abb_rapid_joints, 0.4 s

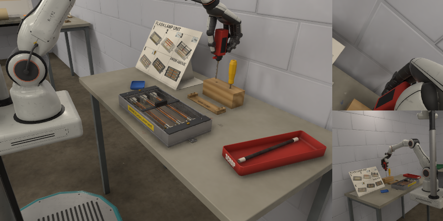R joints 8 29 73 -3 50 -32, 800 -58 219, 0 -3 -100, 100 10 -1, 36, tips 22 37 177, 29 94 178, 6 94 178, -18 88 173, -39 91 155. Torso joints 505. Base. Camera 78 -965 506, 41 79 -46, 89 -46 0
MoveAbsJ [7.9,28.5,73.1,-3.0,49.5,-32.2], vmax, fine, tool0;
g_MoveTo 35.8;
Set_thumb [22.4,36.9,176.6];
Set_index [29.4,93.8,178.1];
Set_middle [6.2,94.2,177.9];
Set_ring [-17.6,88.4,172.8];
Set_little [-39.4,90.7,155.3];
Set_torso [505.0];
Set_base [0.0,0.0,0.0];

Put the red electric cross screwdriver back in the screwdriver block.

MoveAbsJ [7.3,29.5,71.9,-3.0,48.9,-31.3], vmax, fine, tool0;
g_MoveTo 20.6;
Set_thumb [23.4,67.8,167.6];
Set_index [28.4,75.7,173.2];
Set_middle [5.8,83.7,174.4];
Set_base [-0.1,0.0,0.0];
